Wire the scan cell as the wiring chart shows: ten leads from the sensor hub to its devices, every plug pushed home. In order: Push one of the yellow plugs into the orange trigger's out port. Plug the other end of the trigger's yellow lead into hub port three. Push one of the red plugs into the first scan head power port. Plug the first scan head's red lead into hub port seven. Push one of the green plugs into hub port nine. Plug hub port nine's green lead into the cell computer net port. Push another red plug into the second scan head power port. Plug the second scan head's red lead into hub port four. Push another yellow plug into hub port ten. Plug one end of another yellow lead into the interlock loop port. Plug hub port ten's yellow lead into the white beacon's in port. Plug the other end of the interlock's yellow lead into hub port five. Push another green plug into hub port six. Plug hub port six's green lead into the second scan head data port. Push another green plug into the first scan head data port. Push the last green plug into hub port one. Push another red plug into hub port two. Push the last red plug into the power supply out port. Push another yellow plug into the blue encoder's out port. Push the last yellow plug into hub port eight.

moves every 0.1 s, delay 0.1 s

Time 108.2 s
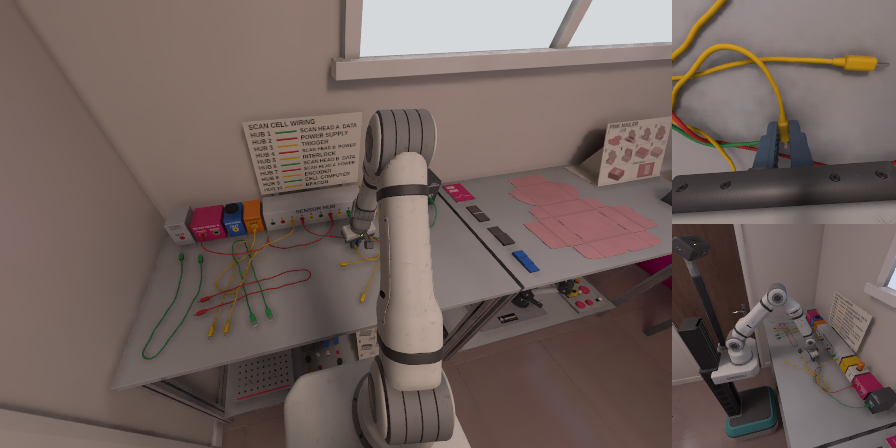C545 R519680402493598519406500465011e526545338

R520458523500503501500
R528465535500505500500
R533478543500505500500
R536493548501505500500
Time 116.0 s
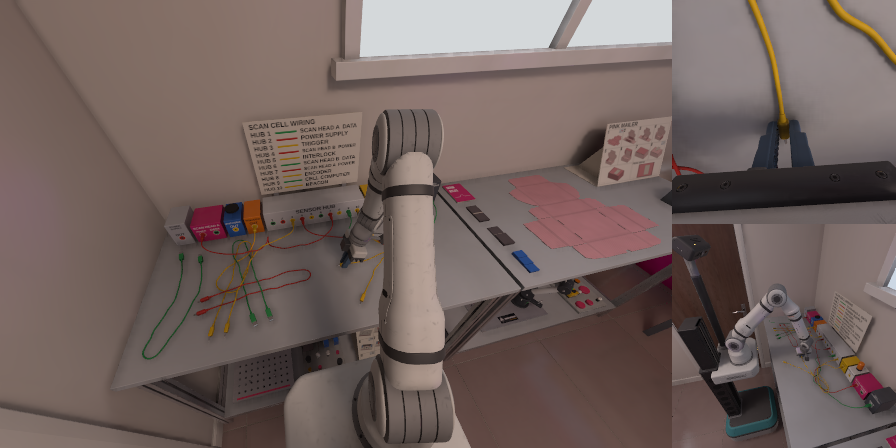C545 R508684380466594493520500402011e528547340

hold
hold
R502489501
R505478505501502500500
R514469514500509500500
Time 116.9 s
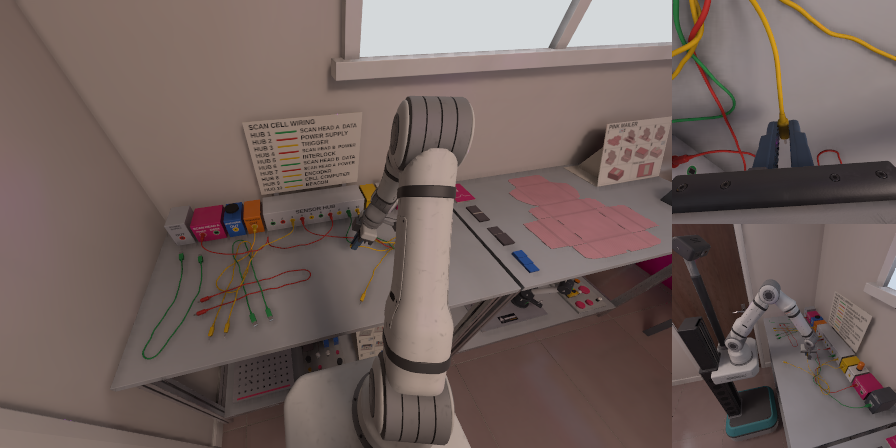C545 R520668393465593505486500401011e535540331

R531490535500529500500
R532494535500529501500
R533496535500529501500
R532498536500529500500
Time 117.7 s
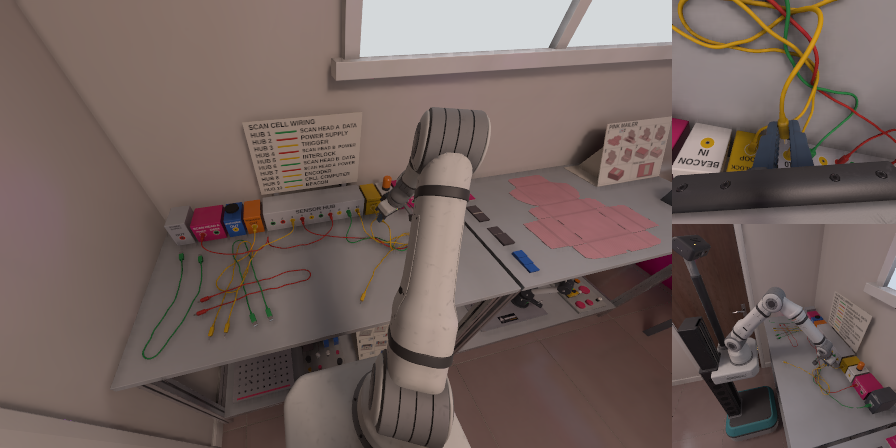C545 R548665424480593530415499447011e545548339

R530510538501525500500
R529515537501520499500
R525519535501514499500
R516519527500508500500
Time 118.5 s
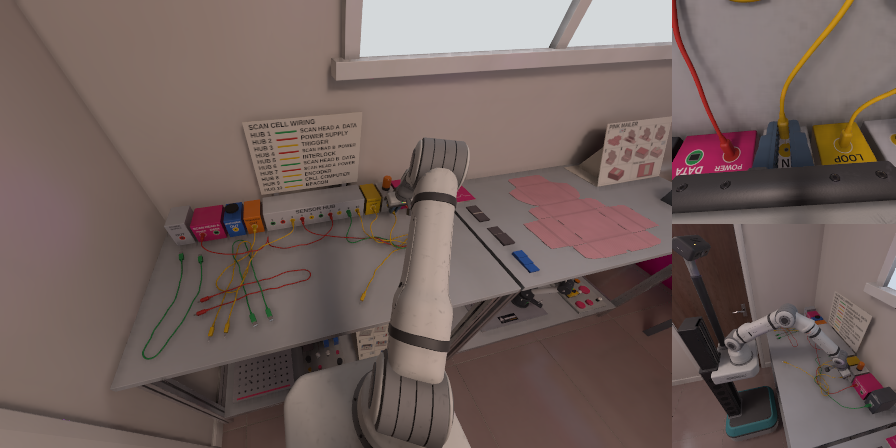C545 R562676444491593536403499477011e549564352

hold
R499500503500500499500
R499500507
R498500508
R498500507
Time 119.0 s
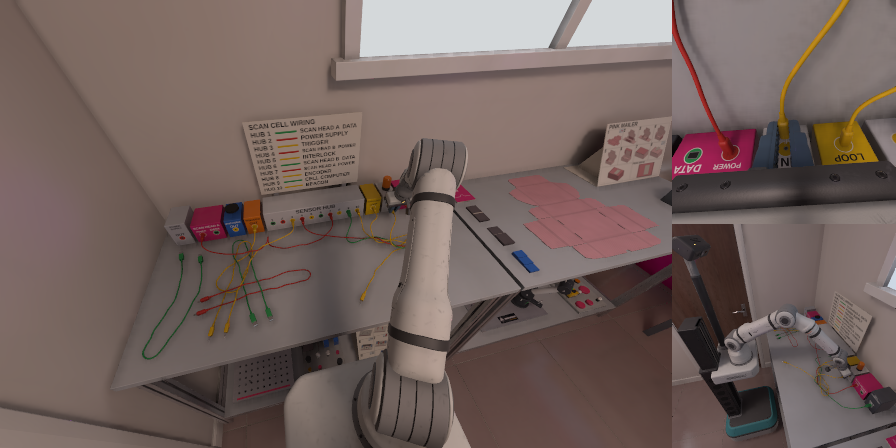C545 R562676446492593536403500477011e549566353

R498500506
R498500507
R498499509
R497500511
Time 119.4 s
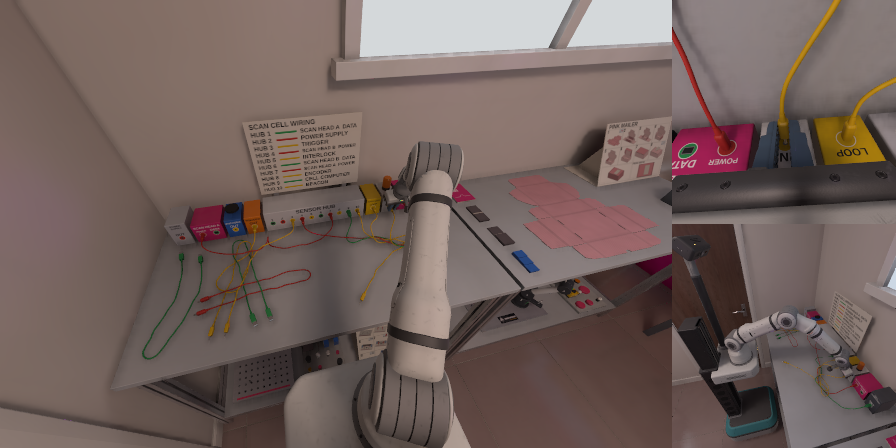C545 R561676449492593535403500477011e548568354

R496500513
R497500512
R497500511
hold
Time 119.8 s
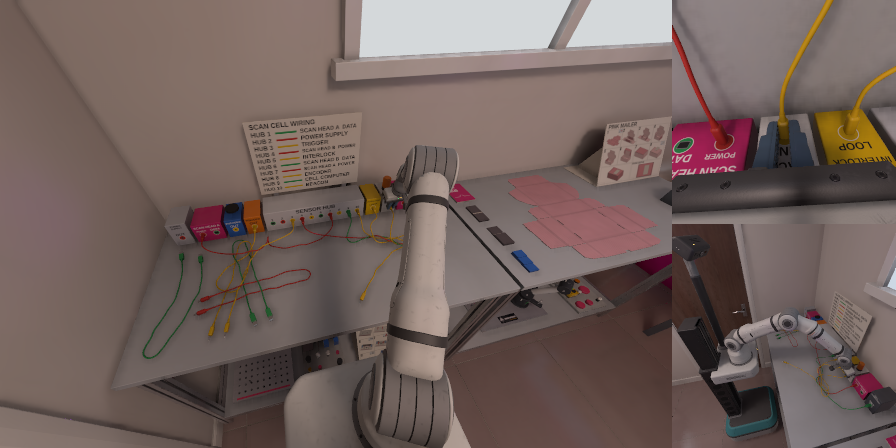C545 R560676452492594534403500477011e548570356

R499500503
R500500499
R500500498
hold
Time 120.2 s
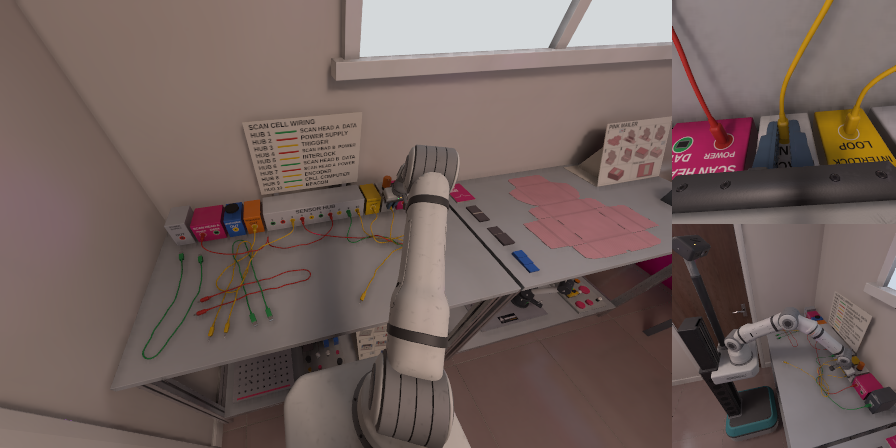C545 R560676451492593536403500477011e548569355

hold
R500500498500500500517
hold
hold
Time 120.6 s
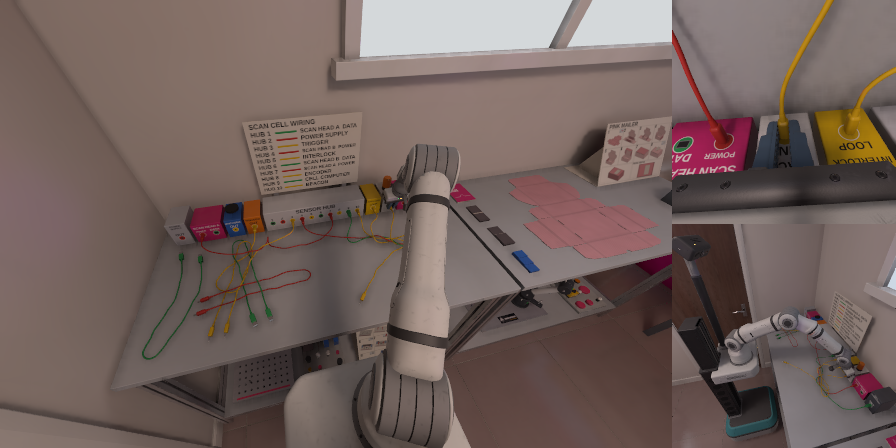C545 R560676451492593536403500477016e548569355

hold
hold
hold
R499494497
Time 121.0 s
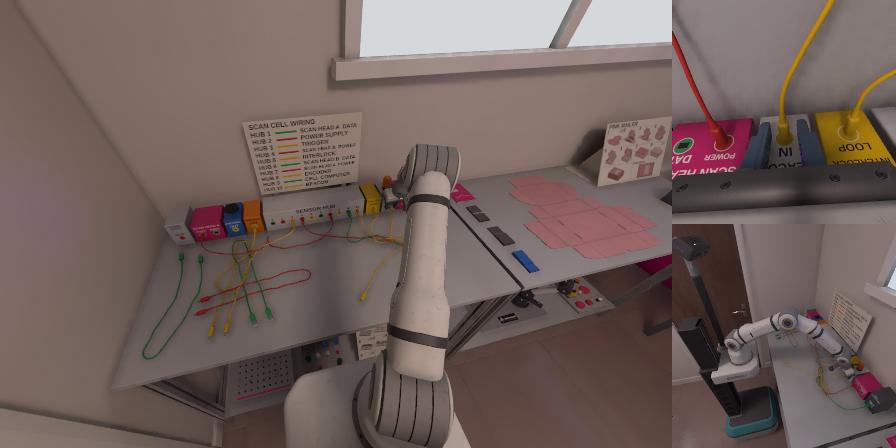C545 R560676451492593536403500477028e548569355

R498485492
R495478483500494500500
R491477471500485500500
R489481463499478500500
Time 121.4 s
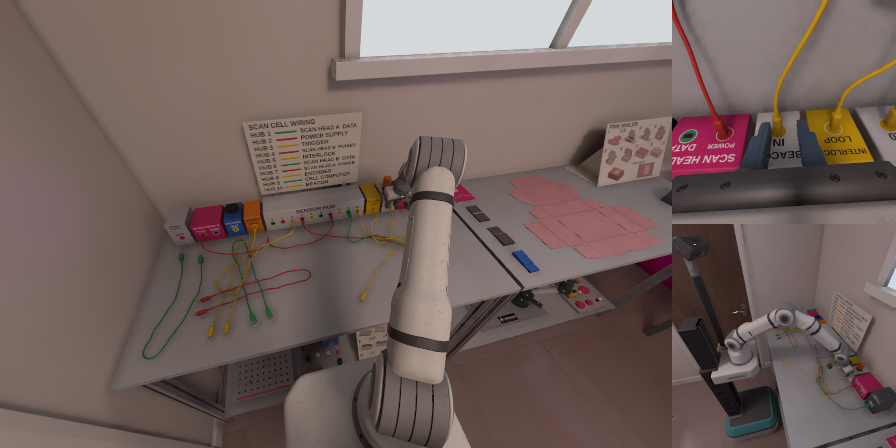C545 R558668444488593535405500467028e548560349

R487486460499474500500
R486490459500472500500
R485492458500471500500
R484494457499470500500
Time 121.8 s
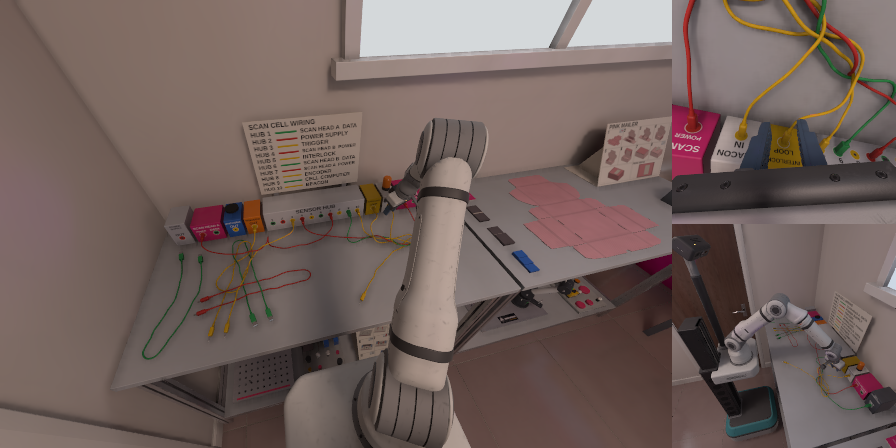C545 R552663426476593528426501433028e548549340

R484496457499469499500
R485498456499469499500
R485498455499469500500
R484499455499469500500
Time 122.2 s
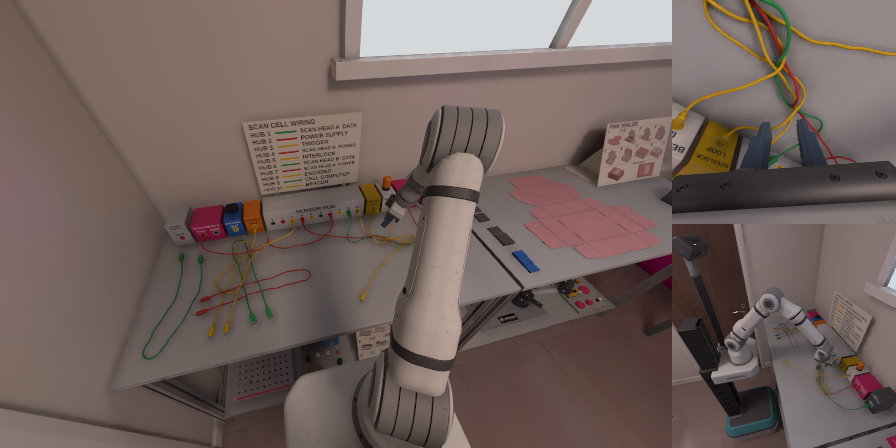C545 R545662407467594514464501407028e547543333

R484501456499469500500
R484502456499469499500
R484502456499469499500
R483502456499469500500
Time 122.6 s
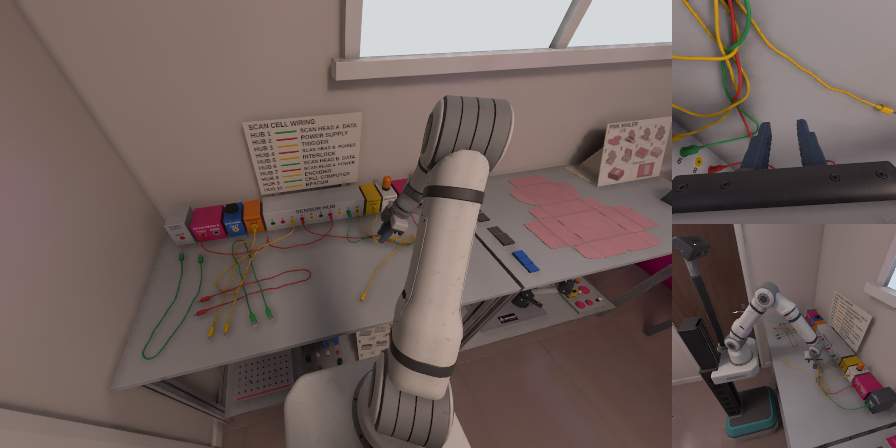C545 R538662388466594497510500400028e543538328

R484504456499469500500
R485505457500469500500
R484506457500469500500
R484506458500469499500
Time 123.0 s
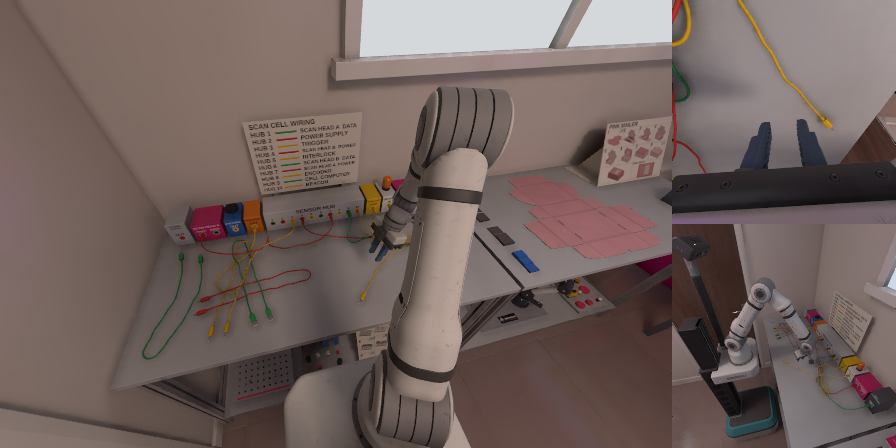C545 R531664369471594482554500416028e539535324

R485507459500469499500
R486509461499470500500
R487511464499471500500
R490512471500478500500
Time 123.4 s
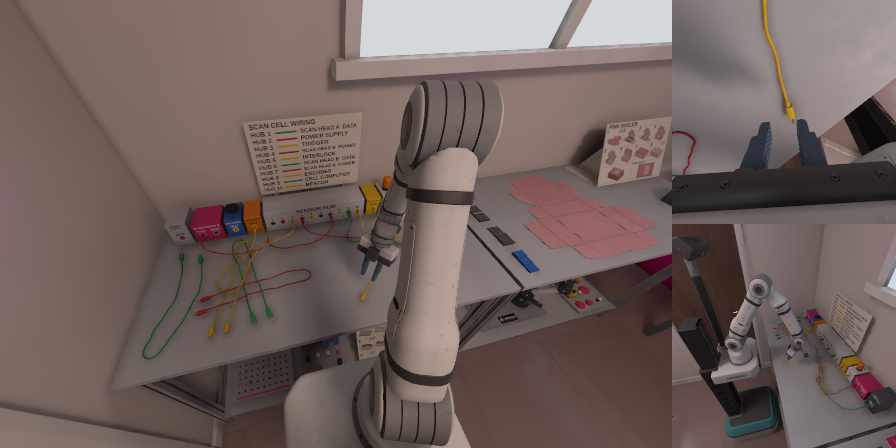C545 R525668352483594471586500448028e532533321

R493512480500488500500
R496509489
hold
R500501500500500500500
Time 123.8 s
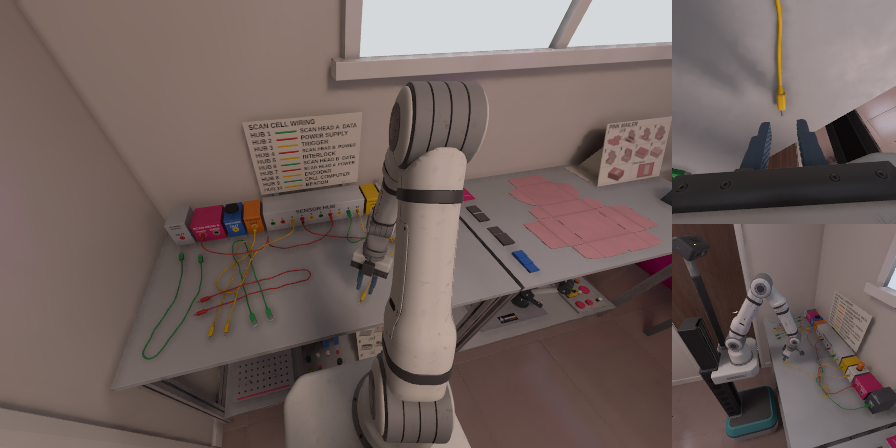C545 R523672346486594469591500458028e530534322

hold
R500500500
R500502501500501500500
R500505502500502500500
R500510502500502500500
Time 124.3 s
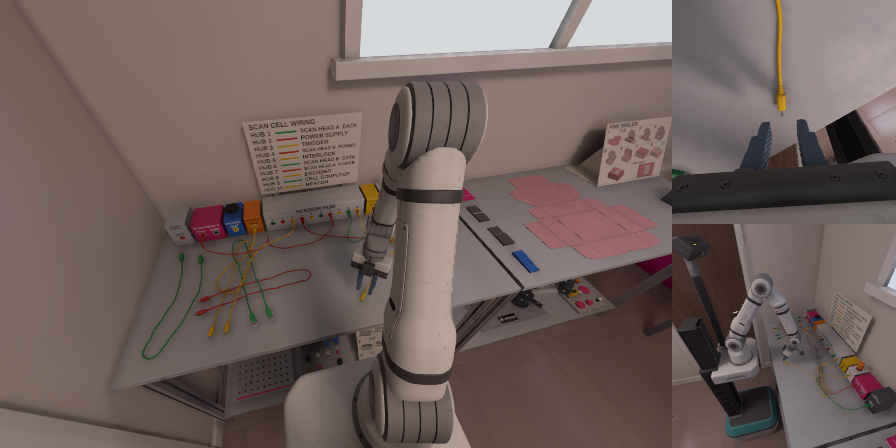C545 R523673347486594469590500457028e531534324

R500516502500502500500
R500519501500502500500
R500519500
R500516500
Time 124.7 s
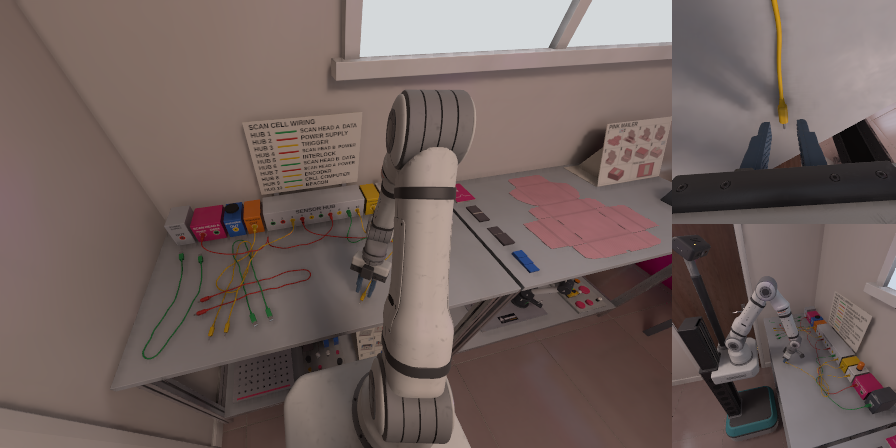C545 R523680347485594469589500455028e531539330

R500511500
R500506500
hold
hold
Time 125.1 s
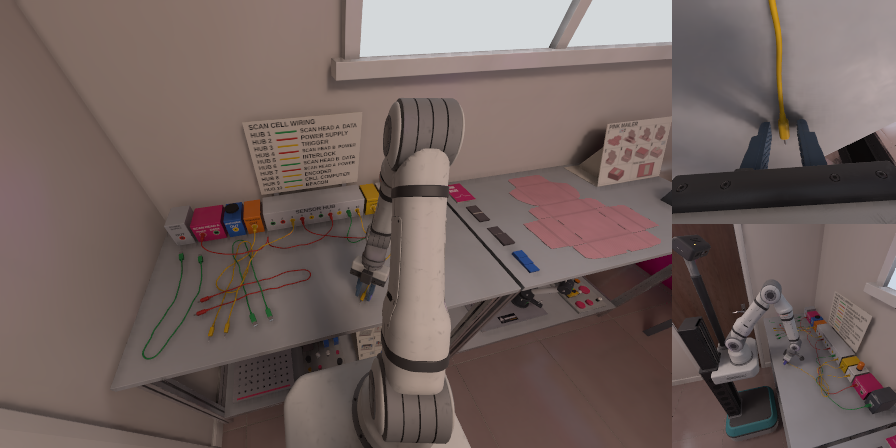C545 R523684347485594470589500455028e531541333

R500500500500500500472
hold
hold
hold
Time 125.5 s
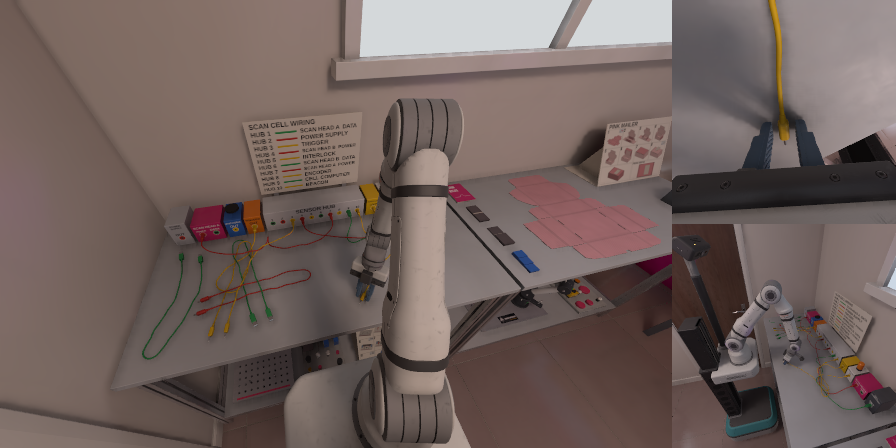C545 R523684347485594470589500455016e531541333

hold
hold
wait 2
R499489502501500500500
R497477505502502499500
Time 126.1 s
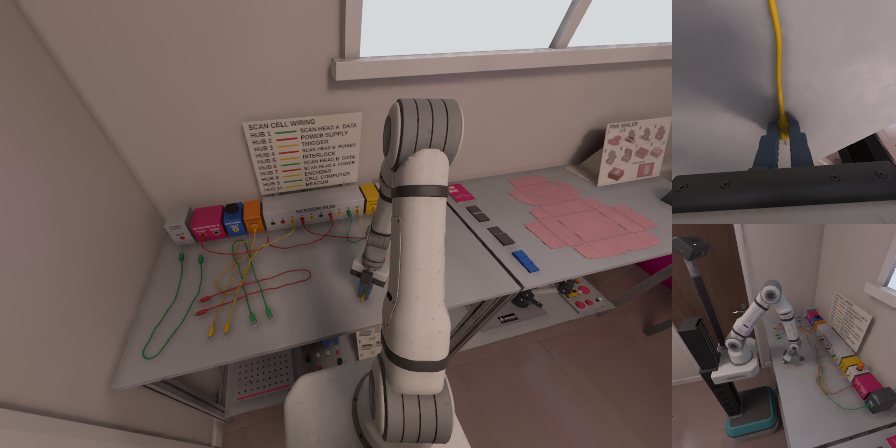C545 R523683347485594470589500455011e531540331

R492471512505510497500
R487472520507520496500
R484477525507526495500
R484483526506528494500
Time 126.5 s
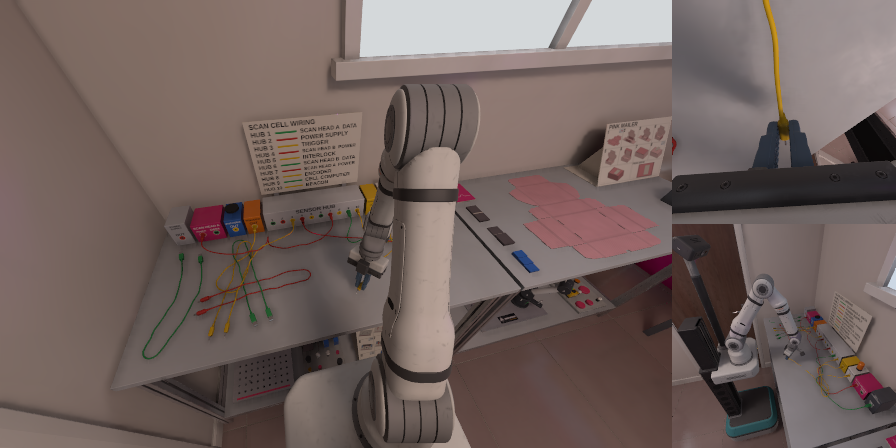C545 R519672354485597481578500437011e528532320

R485487525505528494500
R485490524505528494500
R485492525504528495500
R485494524502527495500
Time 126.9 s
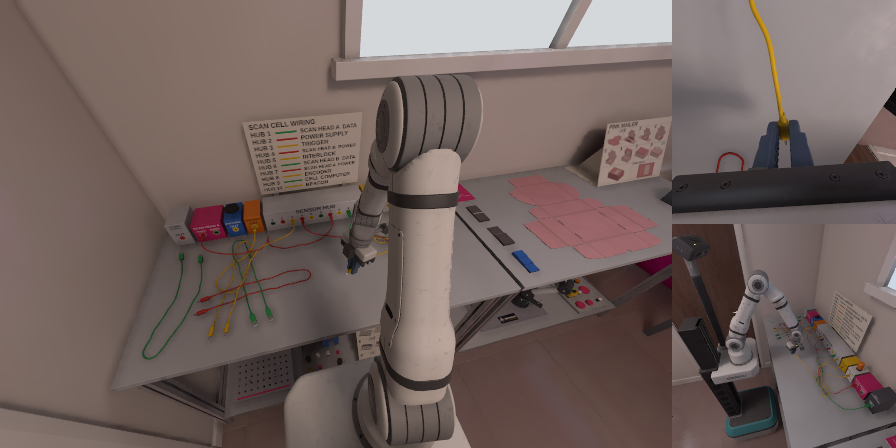C545 R512667365488599494545500411011e524531317

R485495525501527496500
R485496525501528497500
R485496525501528497500
R484497526500529498500
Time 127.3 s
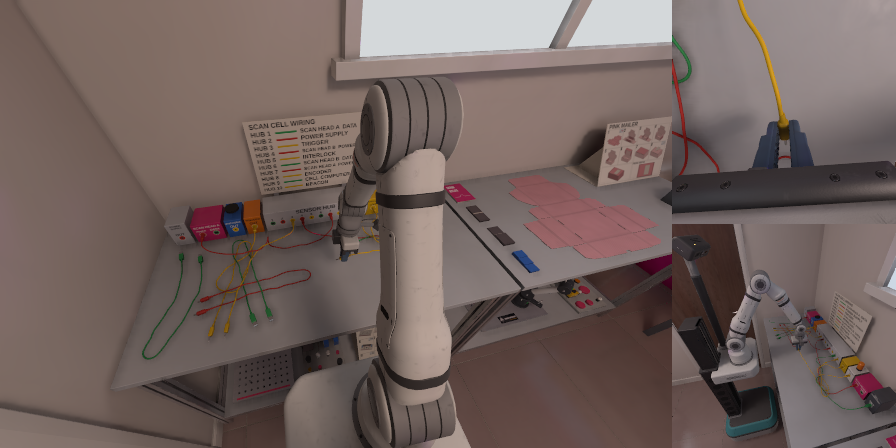C545 R506665376493600500505500400011e520533320

R483498527500530499500
R483500528500530501500
R482500529501530502500
R482501530502531503500
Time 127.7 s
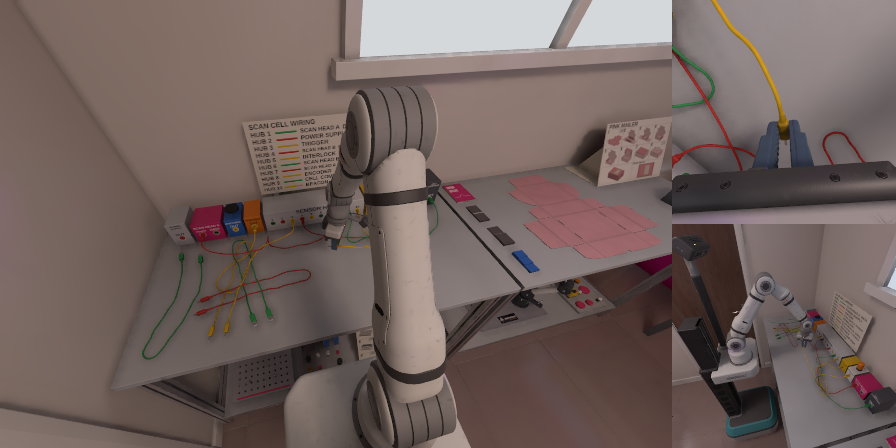C545 R498664388494600502462500408011e516537326

R482502530503531504500
R482503530504530504500
R482505530505530505500
R482506530507529505500
